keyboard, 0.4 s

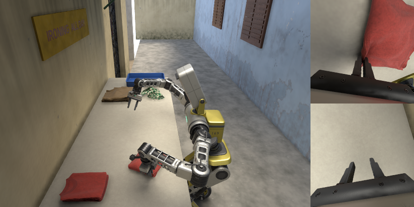R -190 782 1477, -30 93 -21, -95 -26 19, 44. L -33 895 893, 11 97 21, 42 -24 87, 7. Base. Camera 923, 0 45 89, 100 1 0

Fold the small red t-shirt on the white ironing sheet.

L> z16
